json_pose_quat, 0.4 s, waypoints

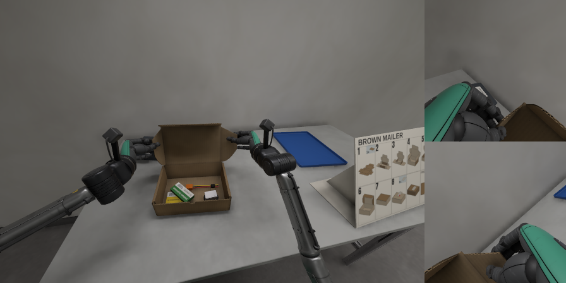R 596 -174 998, 66 68 -32, 72 -70 1, 0, tips 15 41 124, 20 57 125, 4 53 126, -13 51 122, -28 51 110. L 595 108 999, 68 -67 -31, -70 -71 0, 1, tips 16 -37 125, 21 -54 126, 4 -51 125, -12 -46 121, -28 -48 109. Base. Head -10 26. Camera 156 -16 1294, 81 -16 -56, -17 -98 3
{"right": {"position": [0.596, -0.174, 0.998], "rotation": [0.226, -0.747, -0.319, -0.539], "gripper": 0.000, "thumb": [0.015, 0.041, 0.124], "index": [0.020, 0.057, 0.125], "middle": [0.004, 0.053, 0.126], "ring": [-0.013, 0.051, 0.122], "little": [-0.028, 0.051, 0.110]}, "left": {"position": [0.595, 0.108, 0.999], "rotation": [0.223, 0.749, -0.308, 0.543], "gripper": 0.001, "thumb": [0.016, -0.037, 0.125], "index": [0.021, -0.054, 0.126], "middle": [0.004, -0.051, 0.125], "ring": [-0.012, -0.046, 0.121], "little": [-0.028, -0.048, 0.109]}, "base": [0.000, 0.000, 0.000], "head": [-0.176, 0.453]}

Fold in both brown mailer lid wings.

{"right": {"position": [0.590, -0.149, 0.999], "rotation": [0.160, -0.805, -0.252, -0.513], "thumb": [0.015, 0.047, 0.122], "index": [0.020, 0.053, 0.123], "middle": [0.004, 0.049, 0.124], "ring": [-0.012, 0.048, 0.121]}, "left": {"position": [0.588, 0.082, 1.000], "rotation": [0.157, 0.807, -0.242, 0.516], "gripper": 0.000, "thumb": [0.015, -0.045, 0.122], "index": [0.021, -0.048, 0.124], "middle": [0.004, -0.047, 0.124]}, "head": [-0.175, 0.453]}
